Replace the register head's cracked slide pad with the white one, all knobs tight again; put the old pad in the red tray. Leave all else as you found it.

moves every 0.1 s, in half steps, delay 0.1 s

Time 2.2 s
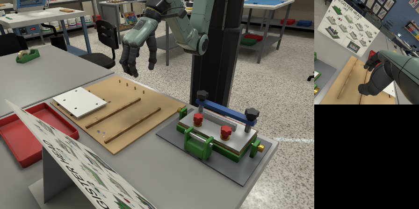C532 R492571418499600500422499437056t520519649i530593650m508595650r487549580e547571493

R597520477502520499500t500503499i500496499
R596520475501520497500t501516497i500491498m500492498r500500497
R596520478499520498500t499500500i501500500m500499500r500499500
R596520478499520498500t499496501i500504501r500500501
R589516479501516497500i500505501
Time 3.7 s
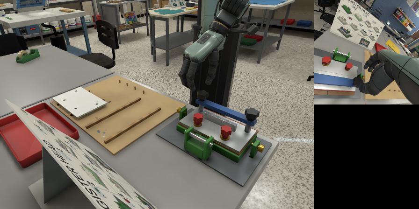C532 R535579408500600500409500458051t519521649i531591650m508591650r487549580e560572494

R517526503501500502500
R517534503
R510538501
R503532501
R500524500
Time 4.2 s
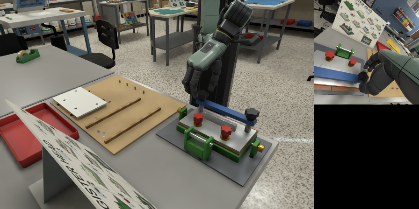C532 R538587408499600501409500458051t519521649i531591650m508591650r487549580e560573499

hold
R501504502
hold
R500500500
Rt500503500i500498500m500498500
Rt500507500i500495500m500495500
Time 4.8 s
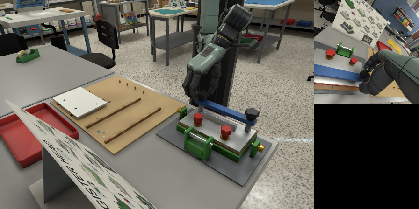C532 R538590408500600500409500458051t519521649i531591650m508591650r487549580e560573501

Rt500510500i500492500m500492500
Rt500511500i500490500m500490500
Rt500499500i500497500m500497500
Rt501505498i500499499m500499499r500500499
Rt502516496i499494498m500495497r500500496
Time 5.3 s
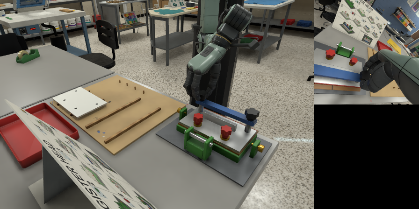C532 R538590408500600500409500458035t519529649i531583650m508582650r487549580e560573500

Rt503525493i499489497m500490496
R499498498500494500500t502525492i499489497r500500496
R499498498500466500500t502526493i498487497m499489497r500500497
R499498498500436500500i498487497r500500497
R497498499499426498500r500500497
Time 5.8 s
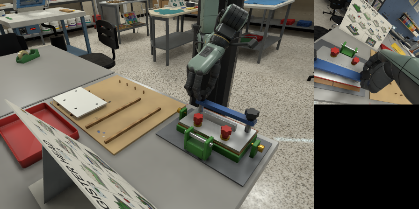C532 R539590408500600501418500442030t519532648i530582649m507581649r487549574e560574503

R497500499497428499500t503525492r500501497
R499500498497430499500r500501497
R500500500500432500500
R499500498498438501500t502525492r500501497
R499498498497462499500
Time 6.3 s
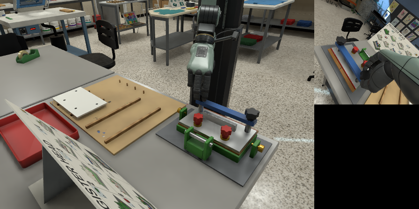C532 R538590408499600501473500404029t520532648i531582650m507580649r487550570e559574511

hold
Rm501490496r499501499
hold
hold
Rt500513497i499493499m500495498
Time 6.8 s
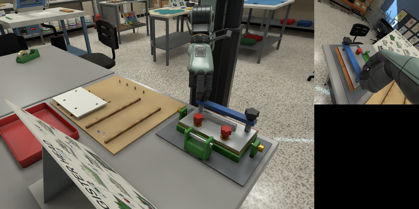C532 R538590408500600499483499401031t520532648i531582650m508581649r486551567e559574511

Rt500501500i499500500m499500500r501499500
Rt500499500i500501500
R500500500m500501500
Rt500500499i500501500
R501500497i500501500m500502500
R498496487t500496500i500505500m500505500r500500501
R496492476t500495500m501506500r500499506
R497492481t501497500i500503500m501504500r500498509
Rr500498508
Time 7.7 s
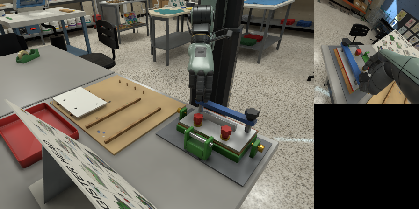C532 R538589406500600500483499401047t519521649i531587650m507586649r487550569e559574509

R499496496t501506500r500499506
Rt500508499
R498498497t500510499r500500502
R482498495502506499500t500511499
R466498489500510500500t500512499
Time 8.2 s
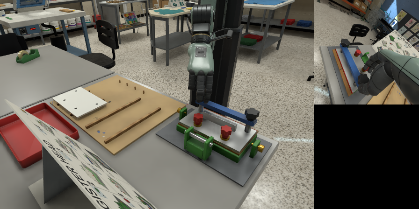C532 R538589405500600499483499401051t519518649i531588650m508588649r487548579e558574508

R466498477500512500500t499514499
R474498467500514500500t500516498
R488498460500514500500t504516498
R508500461500514500500t506512498
R522500471501514502500t506506499
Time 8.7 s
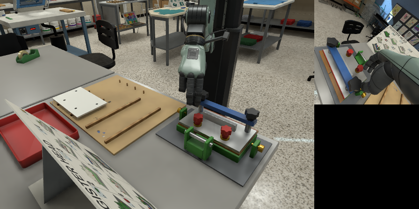C532 R531588398500600500471500404038t516531647i531588650m508588649r487548579e556573499

R529500486501514502500t503498501
R531498499498514501500t500493502
R529500512498514501500t498492501
R521502525500514500500t498492501
R514502536502512499500t498490501
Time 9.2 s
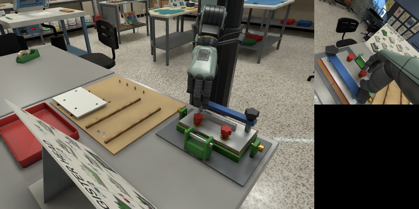C532 R538588396499600500460499408036t521533648i531588650m508588649r487548579e558573499

R500502543502512499500t496487502
R483502543500512500500t493486502
R465502535500512500500t491488501
R455502523500512500500t489495500
R454502504503512501500t491502499
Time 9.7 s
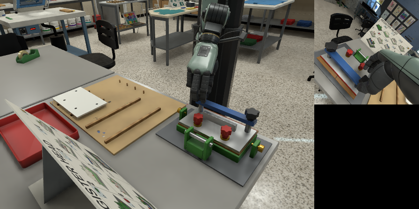C532 R537588405500600499449499414052t523517650i531588650m508588649r487548579e559574507

R460500486503514501500t494506499
R472500473500514500500t498507499
R485500467498512501500t502508499
R500498467499512503500t505509500
R513498470500514500500t508509500
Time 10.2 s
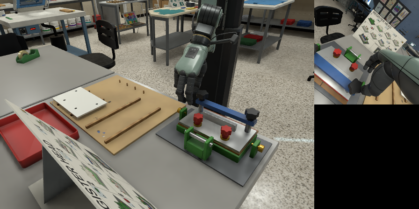C532 R528588401500600500439500421050t510519648i531588650m508588649r487548579e557573501

R528500477500514500500t510505501
R537502490500514500500t511500501
R539502508500514500500t509496501
R533502524500514500500t506493501
R519502536500512500500t502491502
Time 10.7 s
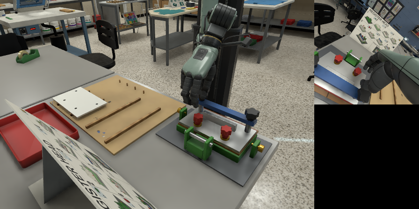C532 R534588397500600500429500430036t522533647i531588650m508588649r487548579e558573496

R506502542502512499500t498490502
R491502542502512499500t494490501
R476504540502512499500t491492500
R463502527501514502500t489497500
R456502513501514502500t488504500
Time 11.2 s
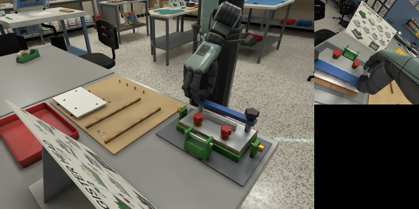C532 R534588407500600500420500440054t526515649i531588650m508588649r487548579e559574503

R456502495500512500500t491510499
R465500480500512500500t496513499
R480500470501514502500t501513499
R496500464501514502500t505511499
R511500466500512500500t508508500
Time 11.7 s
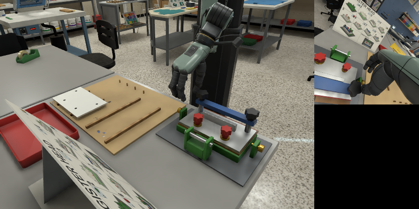C532 R526588404500600500413500451044t510525648i531588650m508588649r487548579e558573496

R524500475500512500500t509502501
R533500488500514500500t509498501
R539502501500514500500t507494501
R535502517500514500500t504491502
R526502533500514500500t500488502
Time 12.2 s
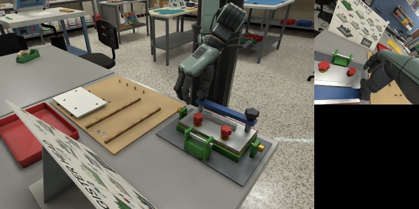C532 R533587400500600500408500462035t524534647i531588650m508588649r487548579e560572491

R513502542500512500500t496488502
R500502543502510499500t492489501
R495504532503506501500t489493500
R495502515503502501500t488500499
Rt491504499
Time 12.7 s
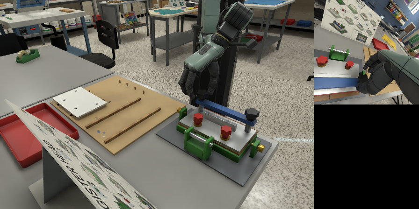C532 R535588408500600499404499471052t524517649i531588650m508588649r487548579e560573496

Rt494506499
Rt496507499
R501502502500500500500t498504499i500504500m500504500
R516504502t500504500
R522506500t502502500i500496500m500497500
